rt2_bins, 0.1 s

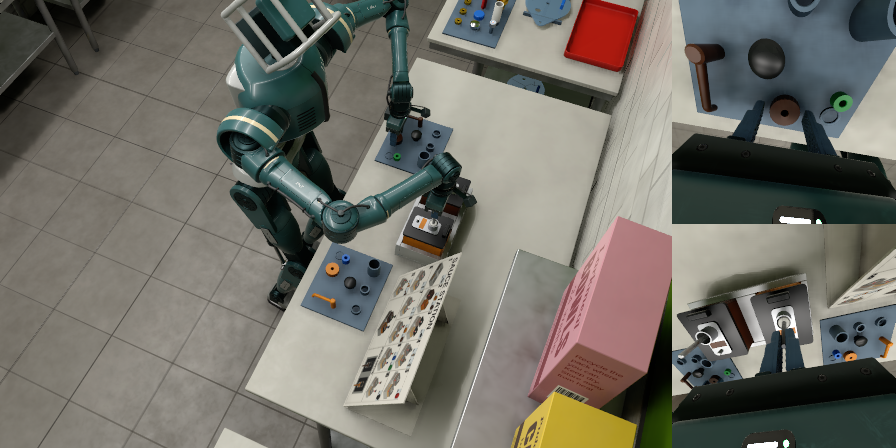R 524 -83 212, 0 0 -100, 0 -100 0, 6. L 286 266 32, 0 0 -100, 0 -100 0, 54. Base. Camera 664 -1018 1679, -22 46 -86, 91 41 -2

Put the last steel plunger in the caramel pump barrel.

0 128 128 126 128 128 128 255 128 128 127 128 128 128 131 128 128 128
